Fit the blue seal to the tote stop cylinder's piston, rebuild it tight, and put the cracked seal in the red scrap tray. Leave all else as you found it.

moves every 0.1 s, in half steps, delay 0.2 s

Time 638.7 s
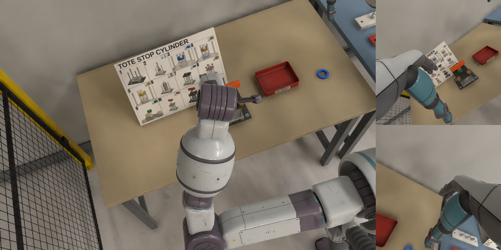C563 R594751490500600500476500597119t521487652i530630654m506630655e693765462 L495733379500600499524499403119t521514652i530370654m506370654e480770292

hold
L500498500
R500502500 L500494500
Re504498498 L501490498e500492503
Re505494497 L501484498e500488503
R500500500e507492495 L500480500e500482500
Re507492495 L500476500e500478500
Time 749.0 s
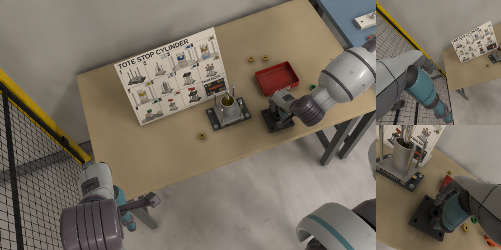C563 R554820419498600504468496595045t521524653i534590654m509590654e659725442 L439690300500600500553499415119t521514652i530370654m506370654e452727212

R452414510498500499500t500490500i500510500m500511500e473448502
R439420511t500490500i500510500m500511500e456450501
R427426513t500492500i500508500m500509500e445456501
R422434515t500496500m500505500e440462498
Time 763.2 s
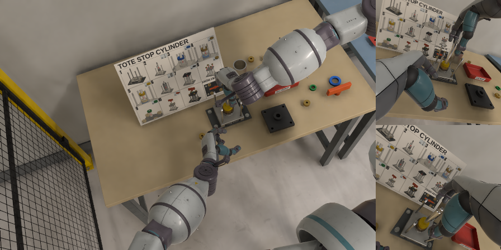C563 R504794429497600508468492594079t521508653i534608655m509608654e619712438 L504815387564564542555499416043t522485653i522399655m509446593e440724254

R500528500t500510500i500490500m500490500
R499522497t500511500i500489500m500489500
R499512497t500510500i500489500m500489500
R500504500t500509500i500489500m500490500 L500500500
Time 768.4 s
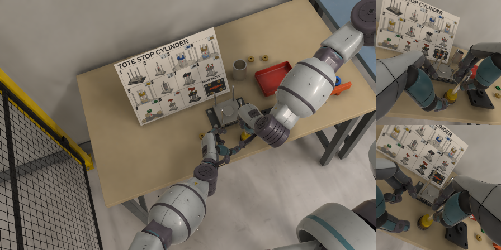C563 R521809398497600508469491595002t522544653i535566654m508568654e615722438 L504815387564564542555499417043t522485653i522399655m509446593e439725254

R500504500t500510497i498495498m500495497
R500502500t500504499i499498499m500498499
R500500500t501500500i500501500m500500501 L504504502
Rt500499500m500501500 L522522514
R499498502498500499500i500501500 L540542528e498528562
R498484506491500496500t500499500i500501500m500501500 L549552534e498524582
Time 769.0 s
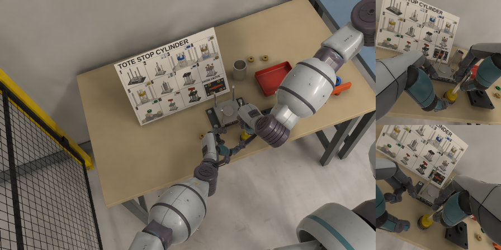C563 R521809398497600508469491595005t522543653i535568655m508569655e615722438 L506816388564564542555499417043t522485653i522399655m509446593e439726256

R498468510483492493500t500497500i500503500m500503500 L546548530e502514588
R499472506487454495500t500493500i500509500m500509500e564464514 L539540525e503506580
R499488502494414498500t500490500i499512500m500512500e594462518 L533530520e505504570
R503496499497394501500m500509500e608466516 L528524516499498502500e506502557
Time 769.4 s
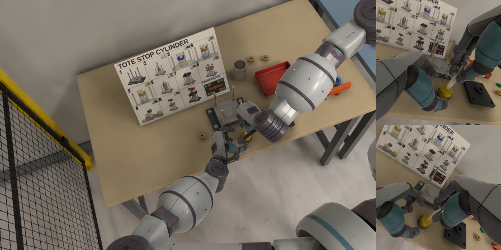C563 R520805399500600501463499593011t522539653i535570655m508571655e622717439 L514826395565564542555499416043t522485653i522399655m509446593e439730274

R504498502497392501500t500498500m501504500e602466511 L521520513e505502544
R502498501497402503500t500502500e581462504 L511512509
R500502500497414503500t500503500
R499498502497424503500e518444493 L498498499
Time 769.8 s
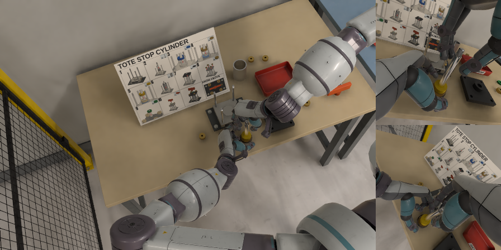C563 R521805399502600501409502542029t522532653i534581655m509582655e640709441 L520831398564564542555499417043t522485653i522399655m509446593e440731283

R502502501497442501500
R499498502497456501500
R499498502497462501500e478442486 Le500498500
R499498502497464501500
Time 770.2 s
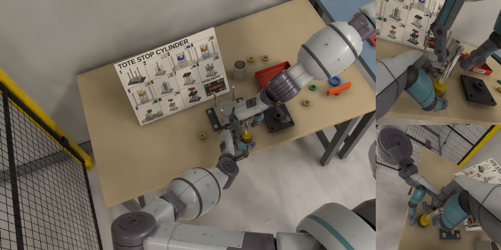C563 R521805399501600501400501493027t522534653i534581655m509582655e641698440 L519831398564564542556499417043t522485653i522399655m509446593e440730283

R499500502498466499500e489482495
R499502502500464500500
R502502501498460499500
R501500503498456499500
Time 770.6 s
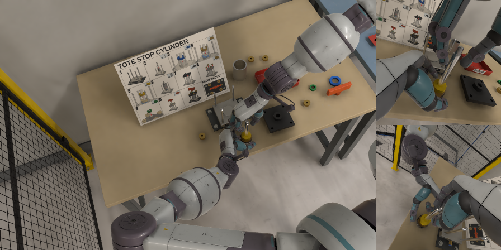C563 R520804399500600501407500464026t522534653i534581655m509582655e638694439 L519831398564564542556499417043t522485653i522399655m509446593e440730283

R501500503498456499500e508578512
R500502500500456500500
R498500499500448500500
R500502500501432498500e467564501
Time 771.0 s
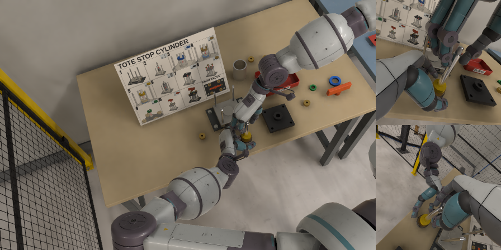C563 R520804399500600500423500436026t522534653i534581655m509582655e641709442 L520831398564565542556499417043t522485653i522399655m509446593e440730283

R500502500499418497500e441554496
R498502499499406497500e417542491
R498502499501396498500e402530484
R496500498501392498500e390514477
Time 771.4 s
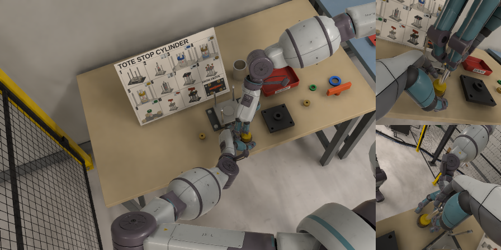C563 R521805399500600500472500404026t522534653i534581655m509582655e631722441 L520831398564565542556499417043t522485653i522399655m509446593e440730283

R498500499502390496500
R498502499503390497500e388496467
R498502499503390497500e397482465
R498500499506390496500
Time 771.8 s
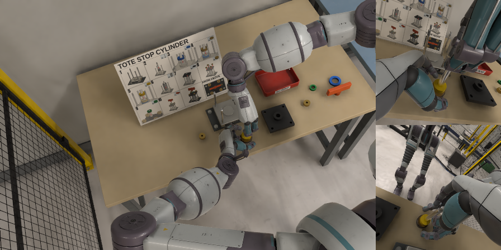C563 R521804399498600499550500413026t522534653i534581655m509582655e609724436 L519831398564564542556499417043t522485653i522399655m509446593e440730283

R500500500505390498500e425476468
R499500502505390498500e436468471
R499498502505394498500e454464476
R499498502505426498500
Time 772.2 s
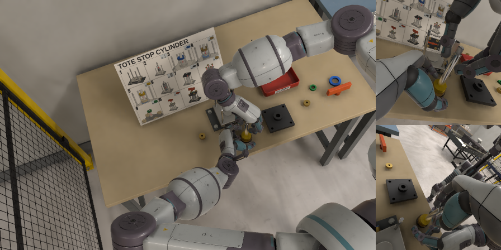C563 R521805399499600498597500477026t522534653i534581655m509582655e595720430 L519831398564564542556499417043t522485653i522399655m509446593e440730283

hold
R501502503504494500500
hold
hold
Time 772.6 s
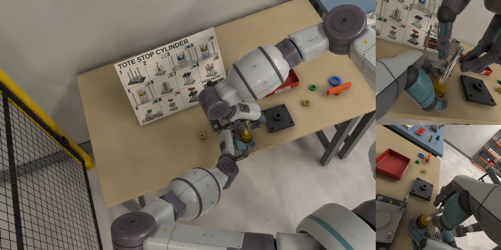C563 R521804399500600499600500509026t522534653i534581655m509582655e591717428 L520831398564564542556499417043t522485653i522399655m509446593e440730283

R498500499
hold
R498500499
L500502500
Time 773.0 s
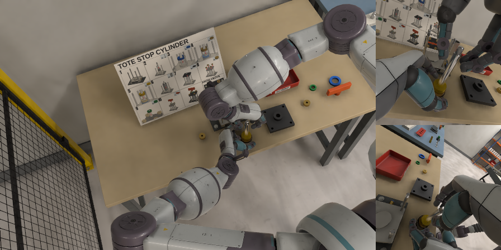C563 R520804399500600500600500510026t522534653i534581655m509582655e591717427 L520831398564564542556499417043t522485653i522399655m509446593e440730283

hold
hold
hold
Rt500503500i500497500m500497500 Lt500497500i500503500
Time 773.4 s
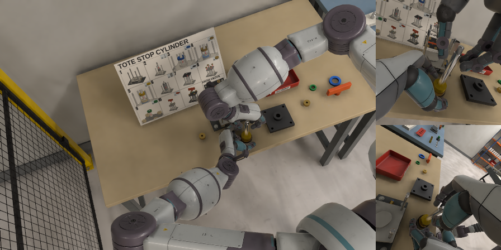C563 R520804399500600500600500510026t522534653i534581655m509582655e591717427 L520831398564564542556499417043t522485653i522399655m509446593e440731283

R500502500t500505500i500495500m500495500 Lt500495500i500505500
Rt500505500i500495500m500495500 Li500505500
Rt499505500i500494500m500495500 Lt500496500i500505500
Rt499505500i500494500m500495500 Lt500496500i500505500
Rt500505500i500494500m500495500 Li500505500
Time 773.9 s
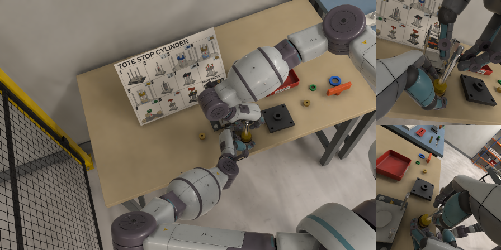C563 R520805399500600500600500510013t521541653i534574655m509575655e591717427 L520831398564564542556499417034t522480653i522405655m509446593e440731283

Rt500505500i500494500m500494500 Lt500496500i501505500
Rt500500499i500494500m500494500 Lt500496500i501505500
Rt500502499i500498499m500498499 Lt500496500i501505500
Rt501512497i499496498m499496497 Lt500496500i500504500
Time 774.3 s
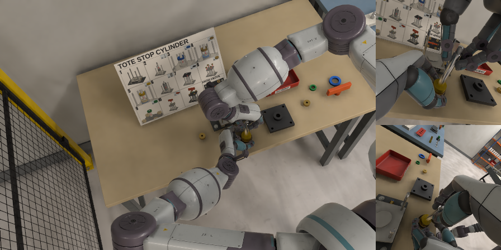C563 R520804399500600500600500510007t521542654i534568655m510570656e591717427 L520831398564564542556499417027t521475653i523411655m509446593e440731283

Rt502522494i498494497m499493496 Lt500496500i499500500
Rt503526491i497490496m499489495 Lt500499500i500501500
Rt502521492i498491496m499490495 Lt500492498i501509498m500500498
Rt502515494i498493497m499492496 Lt501483496i503518496m500501496
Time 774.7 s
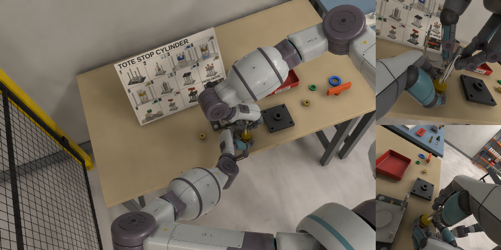C563 R520805399500600500600500510003t521546653i534568654m509571655e591717427 L520831398564564542556499417024t522473653i522413655m509446593e440731283

Lt501477495i503523494
R500500500500508500500 Lm500500496
R500500500500546500500t502516495e508514506 Lt502477495i503523494m500500496
R500498500500586500500e527522514 Lm500500496
R500500500499606502500t503518494i499493497m500490495e547526522 Lm500500496
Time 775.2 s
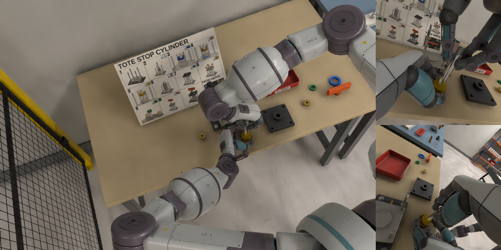C563 R520805399500600501600500496004t520545653i533568654m509571654e591718428 L520831398564564542556499417021t521472653i523415654m509446587e440731283

R501500503499610502500t504520493i499492497m499489495
R502500501497612501500t504523492i498491497m499488495e575522532 Lm500500496
R502498501497612501500t505522492m499488494
R500498500499612502500e601508534 Lt502476494m500499497
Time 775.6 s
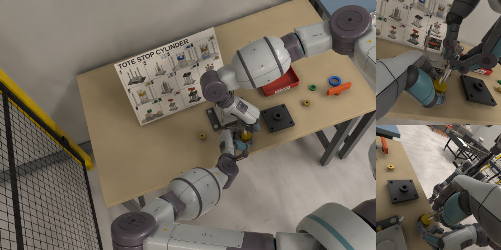C563 R520805399500600501574501433002t519546652i534567654m509571654e603723433 L519831398564564542556499417022t522472653i523415654m509446583e440730283

R500500500498604504500m499487494e602502530 L500500500
R500498500497566503500
R500498500497526503500 Lm500499499
R498500499
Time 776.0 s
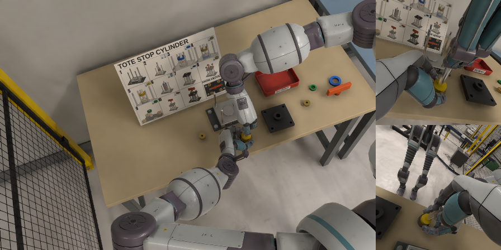C563 R520805399501600502507502400001t518547652i533567654m508571654e620724439 L519831398564564542556499417022t521472653i523415655m509445580e440730283

Rt506515496i499494498m500491496
Rt507516495i498493497m500490495
Rt507519494i498492497m500489495
R502500501t507521492i498491496m500488494
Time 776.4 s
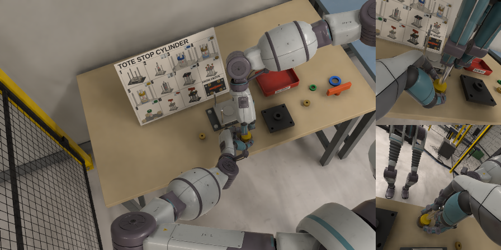C563 R520805399500600500502500400002t519547653i534567654m508571654e621724439 L519831398564564542555499417022t522472653i523415655m509444579e440730283

R502500501 L501502503
hold
Rt506518494i497492497m499489495
Rt507521492i497491496m499488494
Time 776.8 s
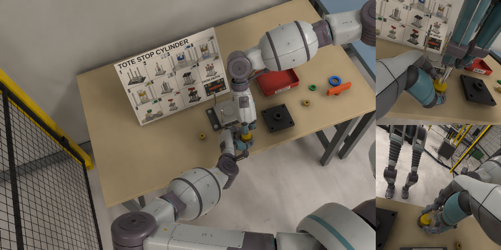C563 R521805399500600500502500400001t520547652i534567654m509571654e622724439 L520831398564564542556499417022t522472653i523415654m509444579e440731283

hold
R500500500500522500500
R500500500500562500500e558484512
R500500500500588500500
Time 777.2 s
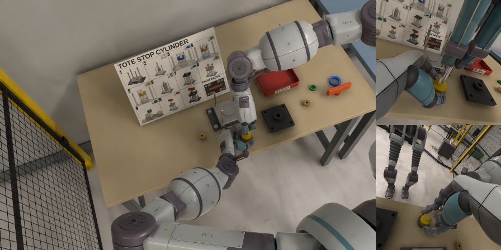C563 R520805399501600501497501400001t519547652i534567654m508571654e623724440 L520831398564564542555499417022t522472653i523415654m509444579e440730283

R502500501499594502500e580460510
R502500501499588502500
R500500500498572504500
R498500499500558504500e523440497
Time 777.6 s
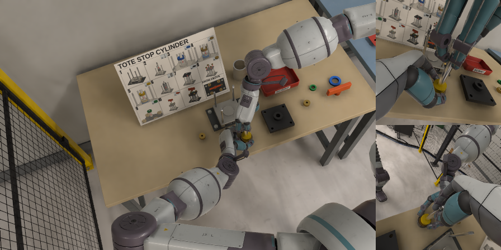C563 R521805399502600501437502422001t519547652i534567654m508571654e638716442 L520831398564564542556499417022t522472653i523415655m509444579e440730283

R497500501501554503500
R499500502501550503500t507514496i498493498m500491496e487410486
R500500500499544502500
R500500500500538500500e477434484
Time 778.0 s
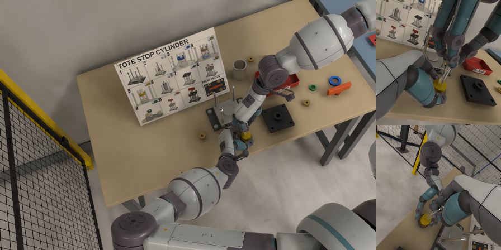C563 R521805399501600500409501458002t520547653i534567654m508571654e640700440 L519831398564564542556499417022t522472653i523415655m509444579e440730283

R500502500500536500500t507515495e498474495
R500502500500536500500e520526509
R499502502500538500500t508517494i498493497m500490495e536572518 L502502501499500502500e500502500
R498502504502550501500t508519493i498491496m500489494e540594519 Le502498505
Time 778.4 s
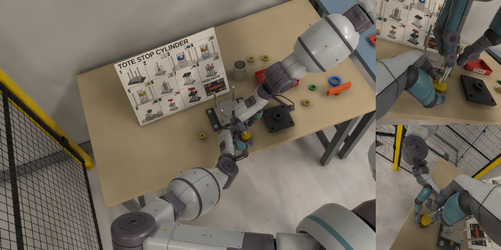C563 R521805398501600499401501483002t520546653i534567654m508570654e639694439 L519831398564564542555499417022t522472653i523415655m509444579e440731283

R498502504502562501500t508522492i497490496m500488494 L501502503
R499500502502570501500m499488494
R498502499502580501500e477560503
R497502501502592501500e446548499
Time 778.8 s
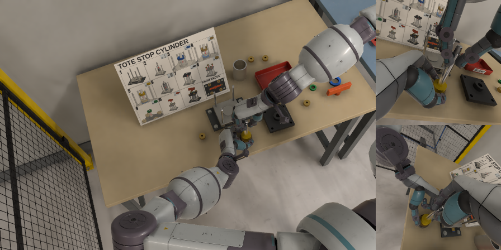C563 R521805399501600499402501522002t520546653i534567654m509570654e644711442 L519831398564565542555499417022t522472653i523415655m509444579e440730284

R499502502503598499500
R499502502503600499500e403536489
R499502502503602497500 Lt500477494
R500502500502602496500e390536477
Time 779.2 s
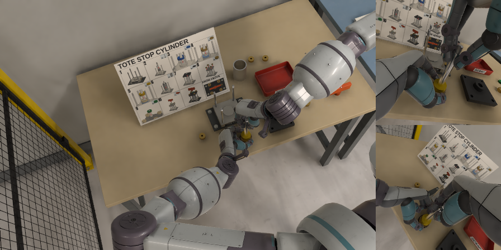C563 R521805399499600499439500579002t520546653i533568654m508570654e631721441 L519831398563565542556499417022t522472653i522415655m509444579e440730284

R501502498502602496500e383504470
R501502498502600494500e379446464
R500502500501600494500e385428458
R500502500501598494500e413458465
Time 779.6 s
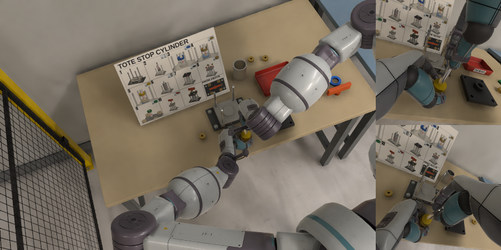C563 R520805399498600499518501598002t520546653i533567654m508570654e608720435 L519831398564565542555499417022t521471653i522414655m509444579e440730284

R502500501501566494500e448486478
R504500502500526496500 L503502499
hold
Rt508519493i498490496m500490495
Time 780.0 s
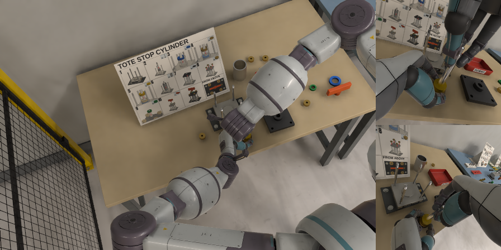C563 R520805399499600500553500585001t520546653i533567654m508570654e597715430 L519831398564565542555499417022t521471653i522414655m509444579e440730284

Rt507516495i498492497m500491496
Rt502506499i499497499m500497499
R500500500t499500500i499500500m499500500
Rt500500499i500501500m500501500
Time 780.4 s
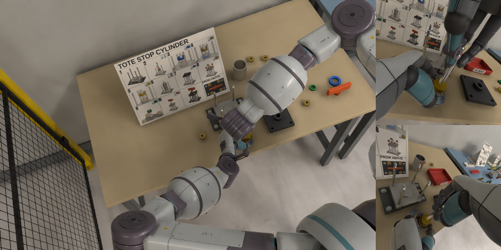C563 R521805399500600500553500585002t520546653i534567654m508570654e597715430 L520831398564565542555499417022t521471653i522415655m509444579e440730284

R502500501t500500499i500501500
R502498501t501500500i500501500m500501500
R503496499500496500500t501498500i499503500m500503500
R503496499500462500500t501494500i500509500m500507500
R500498500500422500500t501490500i500513500m501510500e541456515
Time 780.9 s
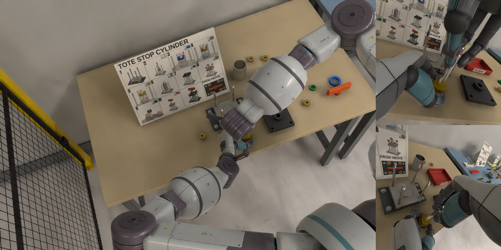C563 R521804399500600500553500585008t520543653i534570655m508572654e597714430 L520831398564565542555499417022t521471653i522415655m509444579e440730284

R502498501500402500500t501491500m501507500
R503498499499396502500t501496500i500504500e574450521
R501498498499396502500t501500500
R500498500499396502500e600464525
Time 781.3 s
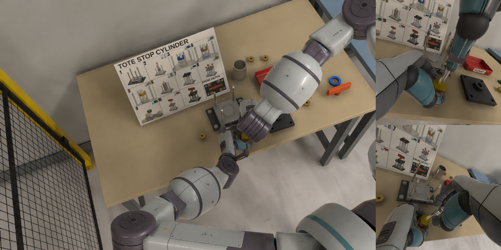C563 R521804399501600500481500598028t521533653i534582655m509581654e608705434 L520831398563565542555499417022t521471653i522415655m509444579e440730284

R502500501497396501500t500501500i500499500e604470520
R502498501497396503500e610472518
R501496503497396503500e596468510
R503504497497396503500e571464502
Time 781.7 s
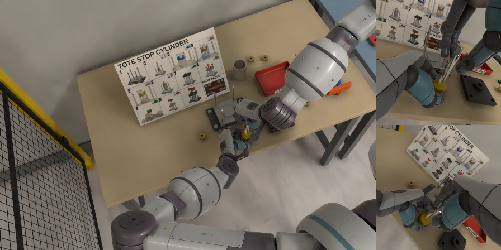C563 R521804399502600500418501557026t521534653i534581655m509582654e627697438 L520831398563565542556499417022t521471653i522414655m509444579e440730284

R498494499497410503500
R499496502497426503500e497420477
R500502500497434503500
R497498501497450501500
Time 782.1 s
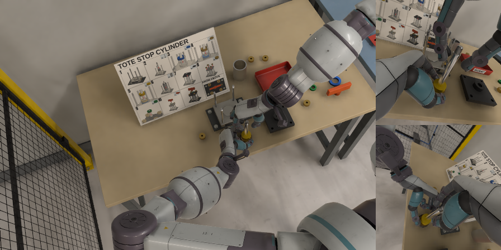C563 R521804398501600501400501504026t521534653i534581655m509582654e634685436 L520831398563565542555499417022t521471653i522414655m509444579e440730284

R497494503497470501500e439418454
R497496503498484499500e462458473
R498500504500488500500e497504501
R501502503500488500500e524536521
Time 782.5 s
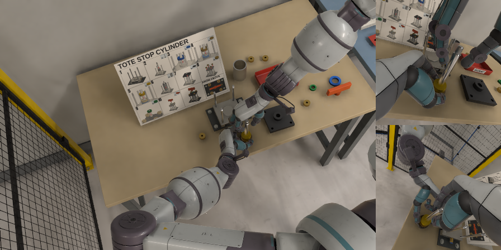C563 R521804398500600500403500478026t521534653i534581655m509582654e624670428 L520831398564565542555499417022t521471653i522414655m509444579e440730284

R502500501500486500500e535544526
R500500500500486500500e529546523
R501500498498486499500e530544521
R500500500498486499500
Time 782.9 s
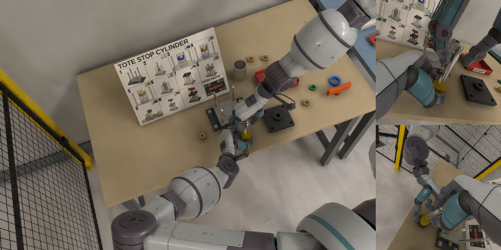C563 R521804399500600501406501467026t521534653i534581655m509582654e629678433 L520831398563565542555499417022t521471653i522415655m509444579e440730284

R500502500500486500500
R499500502500486500500
R500500500500486500500
R500500500500486500500
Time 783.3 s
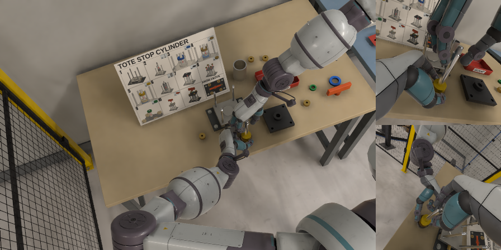C563 R521804399501600500409501458026t521534653i534581655m509582654e635688437 L520831398564565542556499417022t521471653i522414655m509444579e440730284

R500500500500486500500
R500502500500486500500
R500502500498472499500
R500500500498450499500e511588515
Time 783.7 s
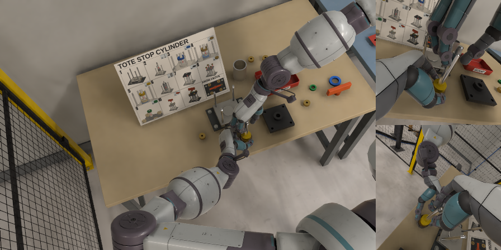C563 R521804398501600501415501447026t521534653i534581655m509582654e638696439 L520831398564565542555499417022t521471653i522414655m509444579e440730284

R501502503498438499500
R499500502500426500500e468572504
R498502499500412500500
R496500498498402499500 Lt502478495
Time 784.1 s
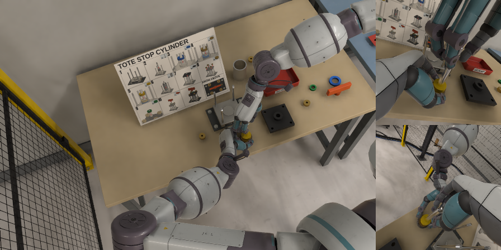C563 R521804399500600501444501417026t521534653i534581655m509582654e637714442 L520831398563565542556499417022t521471653i522415655m509444579e440730284

R496502498499398497500e400538484
R498502499502398496500
R496500498503398497500e394500472
R498500499503396497500e396486469
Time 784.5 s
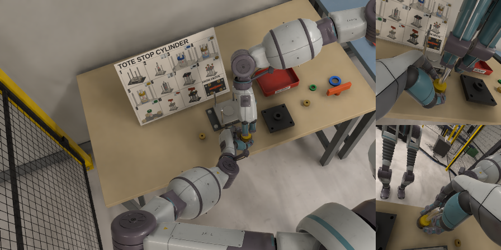C563 R521804399499600499515500401026t521534653i534581655m509582654e620723439 L520831398564565542555499417022t521472653i522415655m509444579e440730284

R498500499503396497500e397470465
R498502499503396497500e413466465
R497500501503396497500
R500500500505396498500e438474472
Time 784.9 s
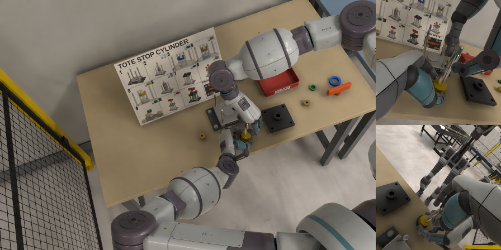C563 R521804398498600499579500439026t521534653i534581655m509582654e601719432 L520831398564565542555499417022t521472653i522415655m509444579e440730284

R500500500505398498500e452466475
R497498501505420498500
R497498501504460500500
hold
